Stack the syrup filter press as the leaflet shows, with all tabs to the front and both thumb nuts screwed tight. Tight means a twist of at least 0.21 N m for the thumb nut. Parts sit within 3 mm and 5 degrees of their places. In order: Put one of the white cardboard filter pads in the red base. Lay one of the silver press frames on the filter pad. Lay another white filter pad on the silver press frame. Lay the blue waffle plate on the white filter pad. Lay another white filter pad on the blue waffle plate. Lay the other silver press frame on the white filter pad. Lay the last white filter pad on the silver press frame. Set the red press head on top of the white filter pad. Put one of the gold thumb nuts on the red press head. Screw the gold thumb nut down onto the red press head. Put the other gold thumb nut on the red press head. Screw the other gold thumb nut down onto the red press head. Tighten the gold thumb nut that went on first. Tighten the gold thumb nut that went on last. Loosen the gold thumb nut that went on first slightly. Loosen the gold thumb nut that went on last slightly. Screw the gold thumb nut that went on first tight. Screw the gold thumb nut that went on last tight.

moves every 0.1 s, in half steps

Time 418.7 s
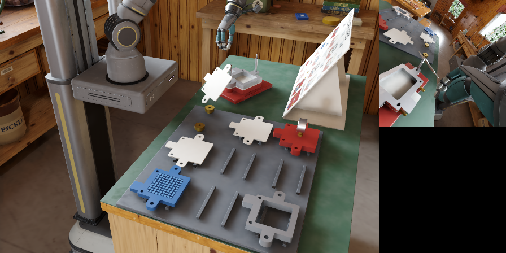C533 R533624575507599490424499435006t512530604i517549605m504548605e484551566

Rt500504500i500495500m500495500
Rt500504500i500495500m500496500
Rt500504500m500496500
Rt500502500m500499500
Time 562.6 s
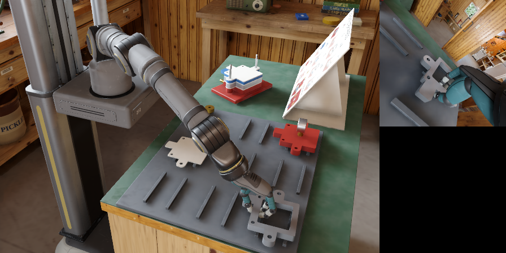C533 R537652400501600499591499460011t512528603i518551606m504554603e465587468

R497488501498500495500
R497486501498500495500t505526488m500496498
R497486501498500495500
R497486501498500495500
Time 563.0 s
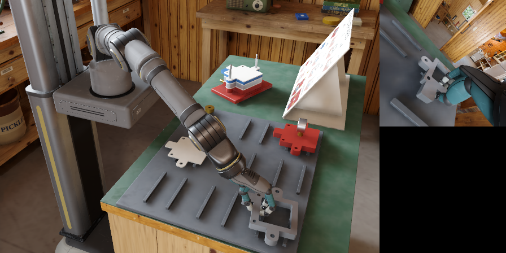C533 R537651400504600497591496459011t511529603i518551606m504555603e463584468

R499488502498500495500
R499488502498500495500
R497486501498500495500
R497488501499500493500
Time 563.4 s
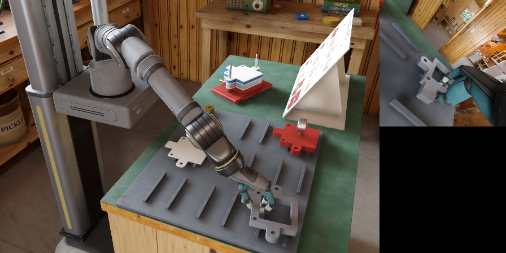C533 R537649400506600496591493460011t511529603i518551606m504555603e461582468

R497488501499500493500t507525488m500494497
R497490503
R497492501498500495500
hold
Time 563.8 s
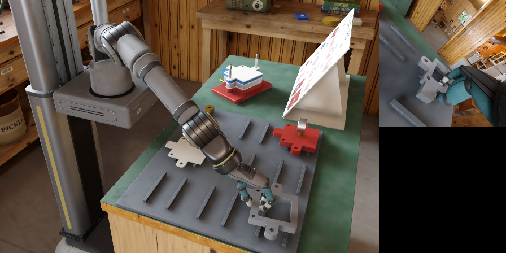C533 R536647400509599496591490460011t512529603i518551606m504555603e459580468

hold
hold
R499496502t508525489i498474487
hold
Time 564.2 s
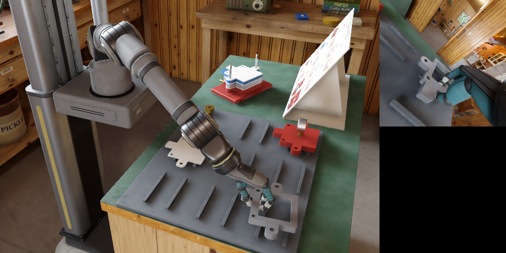C533 R536647400510599495591489460011t512529603i518551606m504555603e459580467

hold
hold
hold
hold
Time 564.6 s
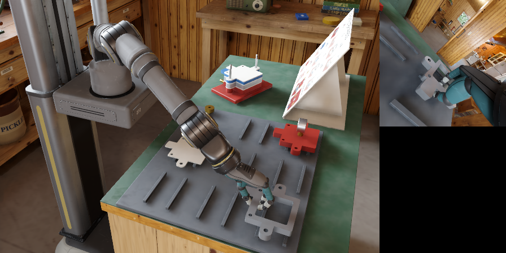C533 R536647401510599495591489460011t515528604i518551606m504553602e459580467

hold
hold
Rt503525488
hold
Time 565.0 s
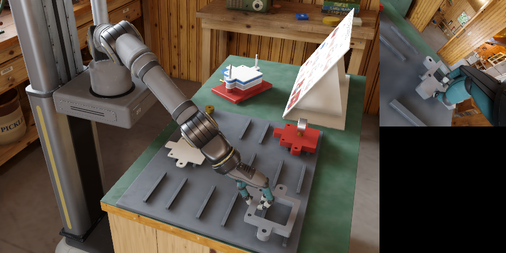C533 R536647401510599495591489460011t515528604i518551606m504553602e459580467

hold
hold
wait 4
R500490504
R499484508500500500500t502525489
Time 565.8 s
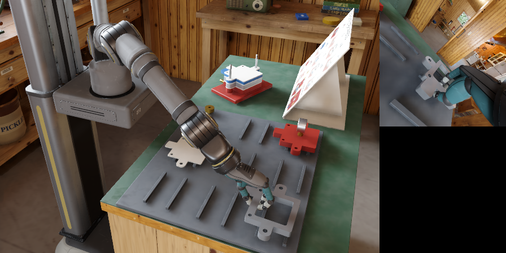C533 R536647401510599495591489460011t515528603i518551606m504553602e459580468

R499472513499500502500
R500464515
R499454522499502502500
R495448526499502502500
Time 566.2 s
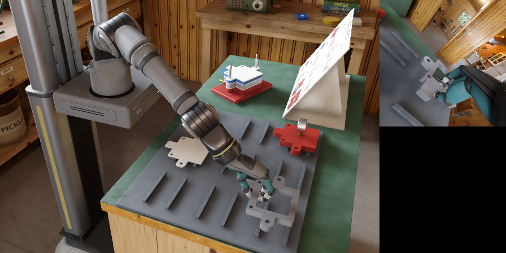C533 R536642403509599495591490460011t513528603i518551606m504553602e458575469

R492436534498504504500
R490428542
R495428552500504504500
R499434563500504504500
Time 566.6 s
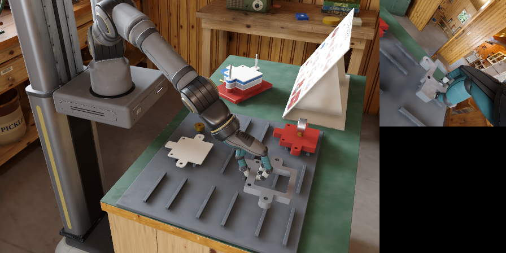C533 R535631410507600494590491458011t512528604i518551606m504554602e456563476

R505444574500504504500
R510452583500506504500
R513462589503506503500
R516470592503506503500
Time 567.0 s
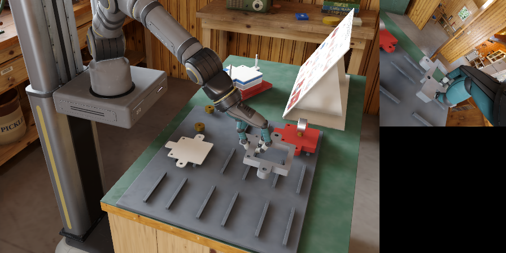C533 R536623423504600494589494455011t512528604i518551606m504554602e456552486

R518476593503506503500
R520480594
R521484592501506503500
R521486592501506503500t506525489
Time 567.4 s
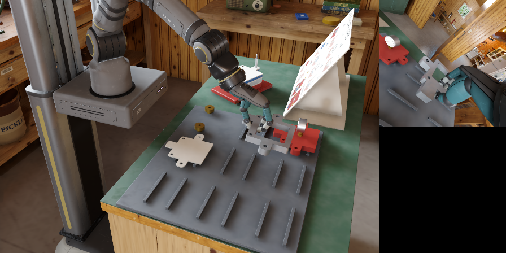C533 R539620439502600495588496452011t512528604i518551606m504554602e457545497

R519486591503506503500
R519484591503506503500
R519484591503506503500
R521486592502506501500
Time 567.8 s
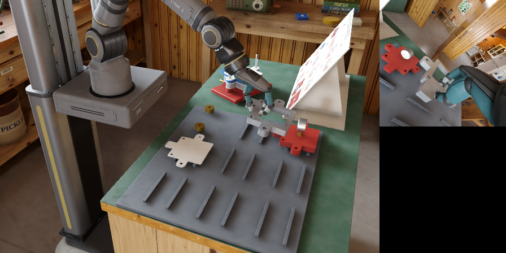C533 R543617455500600496586498448012t513528604i518551606m504554602e458542507

R521486592502506501500
R519484591502506501500
R517484590501506503500
R514486593500508500500
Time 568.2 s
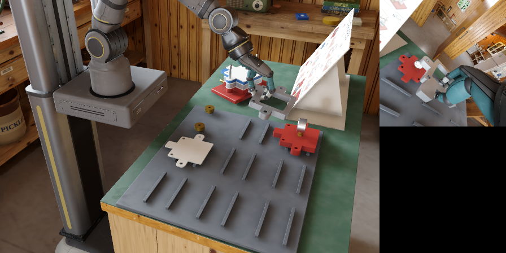C533 R546615471499600497584499445012t513528604i518551606m504554602e457539515

R509490594500508500500
R507492593500508500500
R505494594500508500500
R505494594499508497500
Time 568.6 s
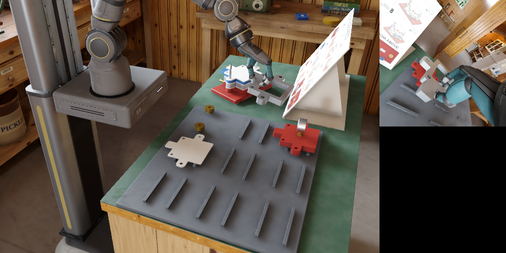C533 R548614487498600497581500441012t513528604i518551606m504554602e455538521

R501496597499508497500
R498500595499508497500
R496502594497510497500
R492504593497510497500
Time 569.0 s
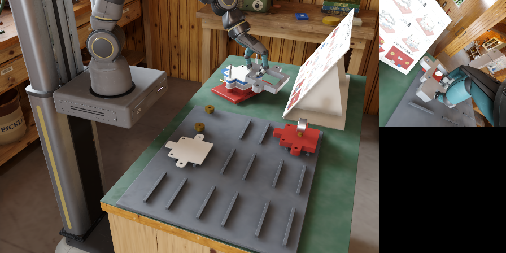C533 R548614504500600496578498437012t513528604i518551606m504554602e453537525

R489504594497510497500
R489502594499508497500
R491504596497508497500
R492504597497508497500
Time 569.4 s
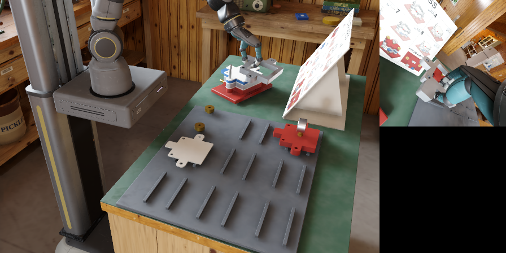C533 R547615520501600494574495433012t513528604i518551606m504554602e453537528

R492504597497508497500
R491504594497508497500
R488504593495508496500
R486506592495508496500
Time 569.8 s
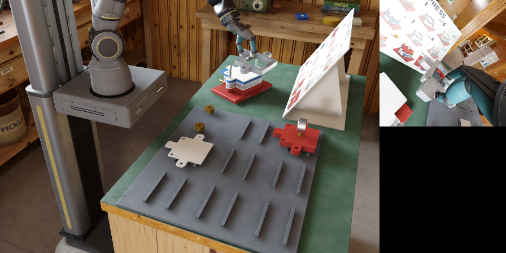C533 R545616537503600492571492430012t513528604i518551606m504554602e455538532

R483508593495506496500
R483512593495506496500
R483514589495506496500
R484512582496506494500
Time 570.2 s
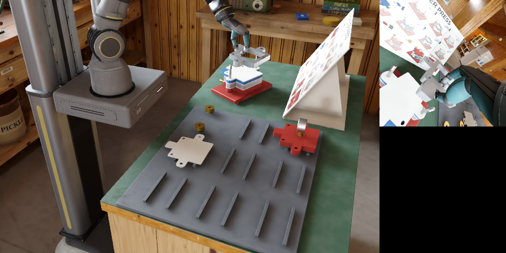C533 R543618551505599489568489428012t513528604i518551606m504554602e460541537

R487510571
R491508561497504497500
R499514548
R506518536
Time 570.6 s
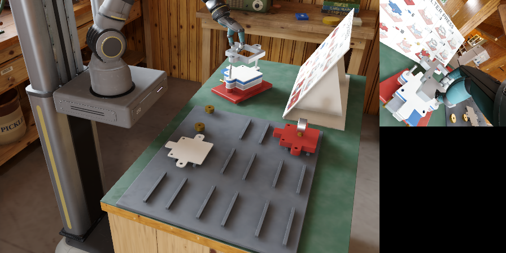C533 R541621564506599487566486426012t513528604i518551606m504554602e463544543

R510520522
R509516510
R505510502
hold
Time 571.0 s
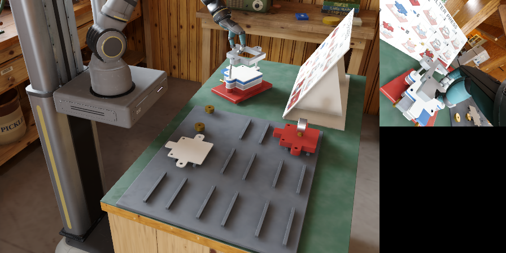C533 R542624567506599487565486426012t513528604i518551606m504554602e466546545

hold
R501496498499500497500
hold
hold
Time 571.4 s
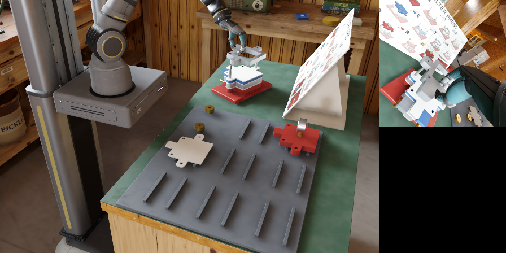C533 R543624568507599487565485426012t513528604i518551606m504554602e466546545

R499498497
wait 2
R499496497500500500500t504524489i499474486m500495497
hold
R498496499500502500500
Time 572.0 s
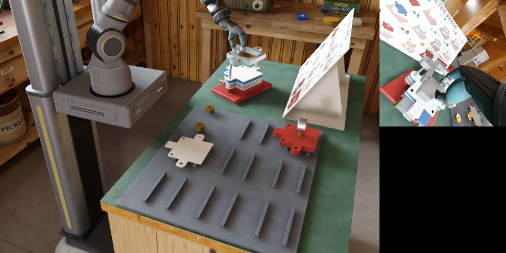C533 R543624567507599487565485426012t513527604i517550606m504553602e466546545

R498498499498504499500
R496498500498506499500
R494500499496508498500
R494500499496508498500
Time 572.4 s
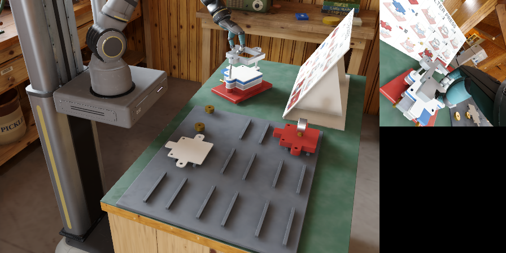C533 R542624568507599486564485424012t513527604i517550606m504553601e467547546

R495502498496510498500
R496502498496510498500
R496502498
R498500499498506499500
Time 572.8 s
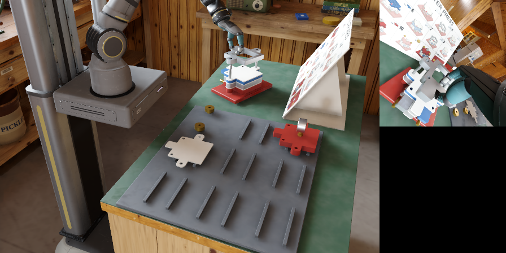C533 R541625568507598483559482421012t513527604i517550606m504553601e468548547

hold
R499498497
hold
hold
hold
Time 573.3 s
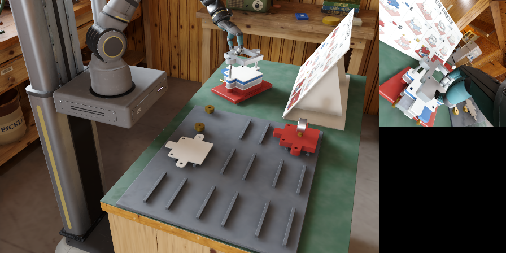C533 R541625568506598483558482420012t513527604i517550606m504553601e468548548

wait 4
R500496496
hold
hold
hold
R499498497
hold
hold
R501498498501500498500
hold
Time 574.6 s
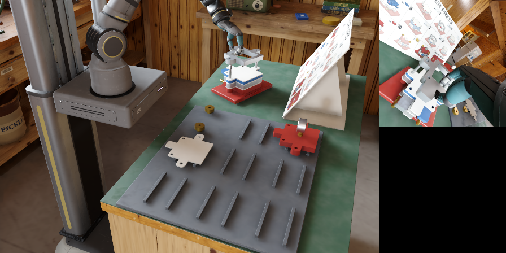C533 R541625567507598483557482420012t513527604i517550606m504553601e468548547

R502498496503500499500
R502498496503500497500
R502498496
R503498497
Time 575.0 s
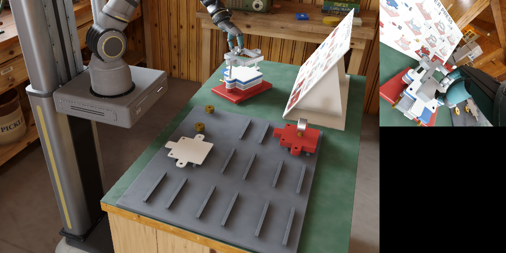C533 R541626567507599484557483420012t513527604i517550606m504553601e468548547

hold
hold
hold
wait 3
R500498500502498501500
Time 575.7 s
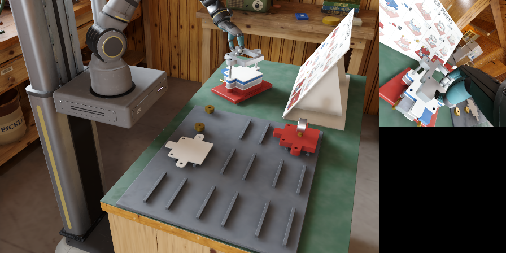C533 R542626567508599485557483420012t513527604i517550606m504553601e468548547

R500500500
hold
R499502497
R499502497
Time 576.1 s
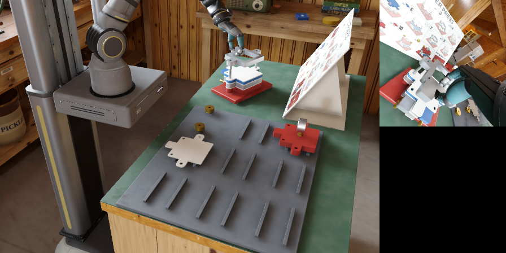C533 R542626567507599486558484420012t513527604i517550606m504553601e468548547

R499502497
R499502497
R501502498
R501502498
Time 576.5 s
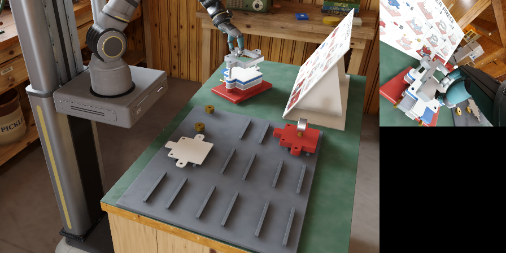C533 R542627567507599486558484420012t513527604i517550606m504553601e468548547

hold
hold
hold
R501498498
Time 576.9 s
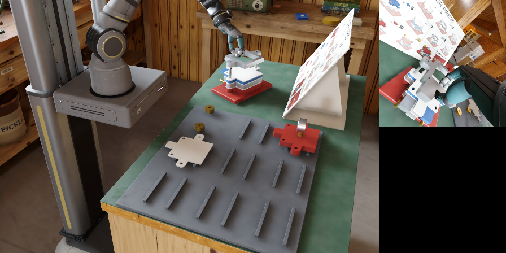C533 R542627567507599486558484420012t513527604i517550606m504553601e468548547

R501498498499502497500
Rm499496499
hold
R501496498500500500500
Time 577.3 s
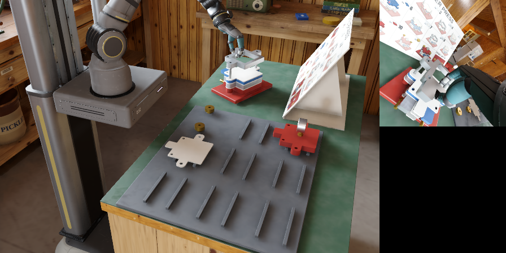C533 R542627567508599485557483420012t513527604i517550606m503553602e468548548

hold
hold
hold
R499502497497500501500
R499504497497500503500
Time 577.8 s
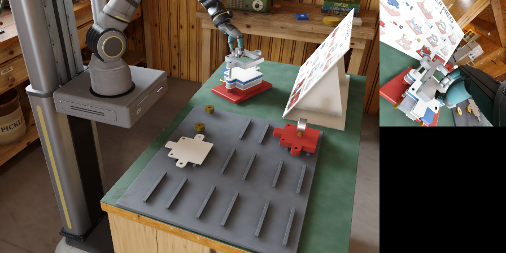C533 R542628567508599485557483420012t513527604i517550606m503553602e468548548

R499512497497498503500
R501516498497498503500
R501522498
R500524500
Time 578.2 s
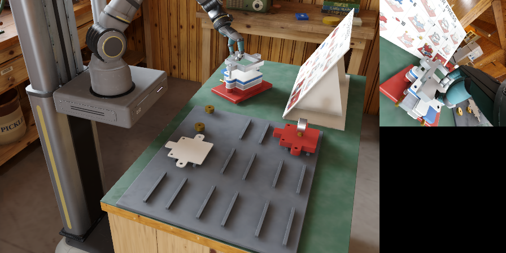C533 R542631567506598483558483421012t513527604i517550606m503553602e470550549

R500526500
R499528497
R501528498
R501526498
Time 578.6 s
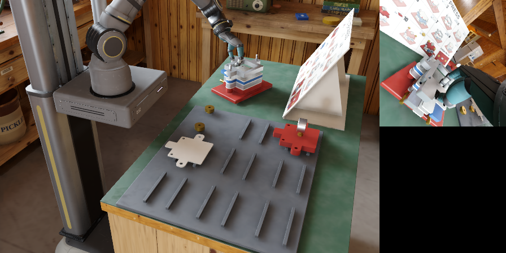C533 R542636567506598483558483421012t513527604i517550606m503553602e472552550

R501518498
R499512497
hold
hold
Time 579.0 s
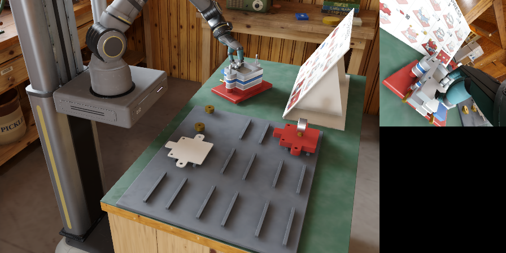C533 R542639567506598483558483421008t513529603i517548605m503552602e473553551

hold
R501500498t501510497i500490496m501500500
Rt499496501i500505501m500503501
R502506496499500502500t499494502i500507501m500505502
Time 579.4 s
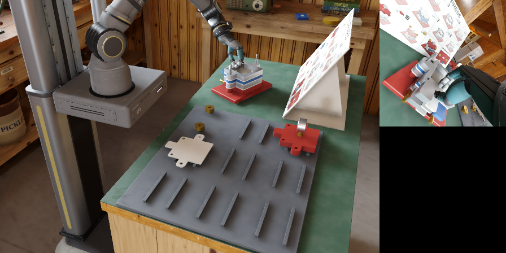C533 R542638568506598483558483421011t513528603i517550605m503554602e473553551

Rt499491501i500510500m500508502
Rt500489501i500512500m500513502
Rt500488501i500510500m500512502
Rt500490500m500507501
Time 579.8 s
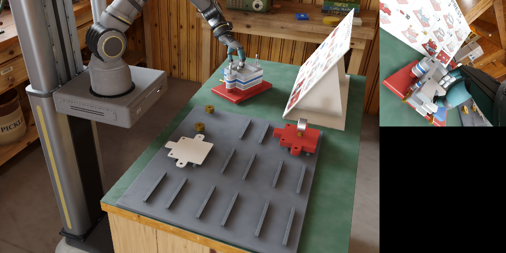C533 R542638568506598483559483421034t512517604i517563606m503566605e473553551

Rt500493500m500501501
Rm500498500
Rt501498500
Rt501498501i501500500m500498500
hold
R499502497t501497501
R499500497
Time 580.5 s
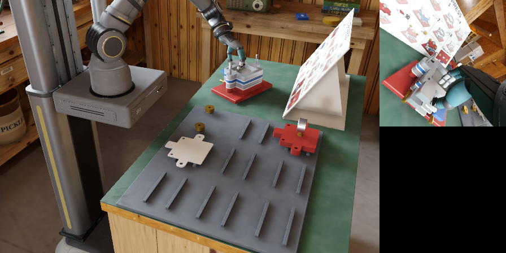C533 R542638567505598483559483421037t513515605i518564606m503564605e473553551

hold
hold
Rt500498500
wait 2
R499488497t500499500
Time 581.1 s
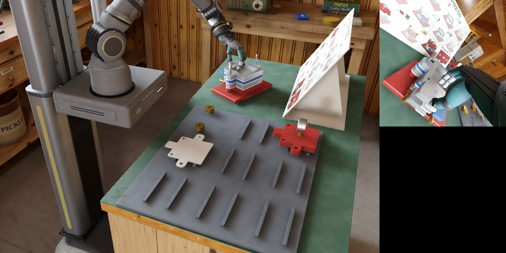C533 R542638567505598483558483421038t513514605i518564606m503564605e473553551

R498474499
R497454501
R495440502t500501500
R491428496500504500500
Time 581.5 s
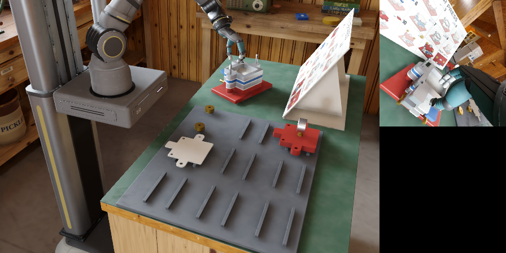C533 R541630568506598483559483421038t513513605i518564606m503564605e470550549

R484428486502506501500
R475442456504516500500
R464464427508524501500
R456484400511532500500
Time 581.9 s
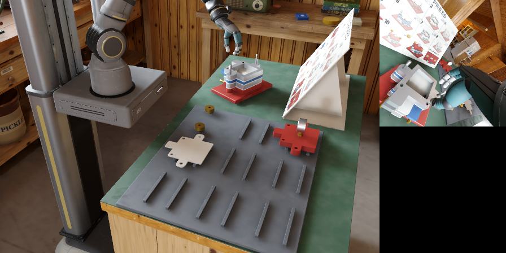C533 R537621560504599486550486415038t513514605i518564606m503564605e465545544

R451494387512536503500
R450498380512538503500
R449500377514538504500
R449502377512538503500
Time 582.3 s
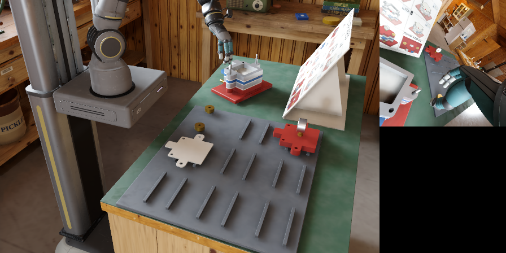C533 R528621540501600493531493405038t513514605i518564606m503564605e457539536

R449504377511536505500
R448510379508534506500
R446514380508534508500
R444518384505534509500
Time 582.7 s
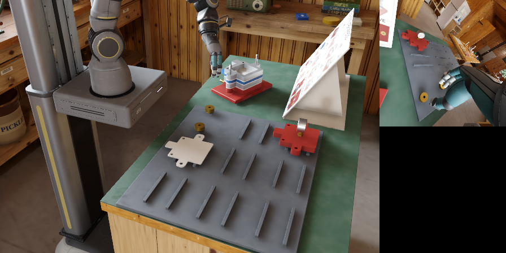C533 R520623522497600498513499401038t513514605i518564606m503564605e449537530

R442520389504532511500
R441524391503532512500
R440530393503530512500
R436534393503530514500
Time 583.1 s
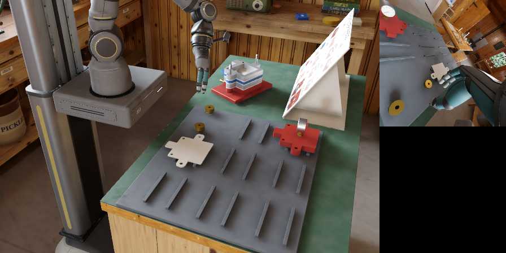C533 R508628501490599503492502400038t513514605i518564606m503564605e446536526

R433538394500528515500
R434538392500528515500
R439538390500528515500
R443536396501526513500
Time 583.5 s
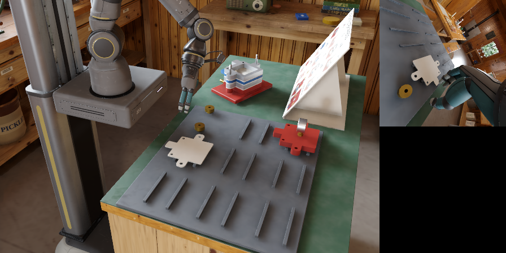C533 R496634483482598506475501403038t513514605i518564606m503564605e450537524

R445532406501524513500
R451528422500520511500
R459524434500518509500
R470520450499514506500
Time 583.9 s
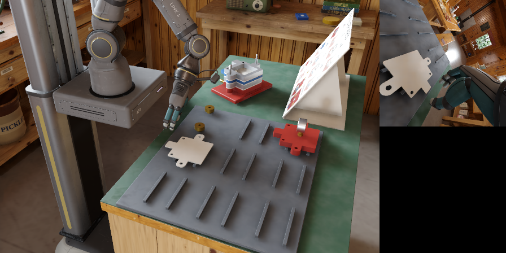C533 R488639470477597509463500407038t513514605i518564606m503564605e456538520

R477514462499510506500
hold
R494502489
hold
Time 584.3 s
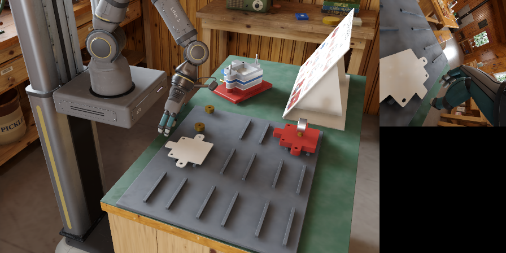C533 R486640466475596510460499408038t513514605i518564606m503564605e459540519

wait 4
R502500501
hold
R502500501
hold
